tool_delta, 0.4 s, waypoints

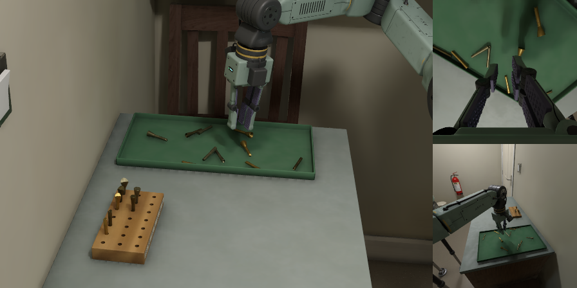R 77 702 1376, -10 99 0, 88 9 47, 22. Base. Camera 790, 2 49 87, 100 -4 0

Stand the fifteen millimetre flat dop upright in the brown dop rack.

R508525535489495523500 B500500500
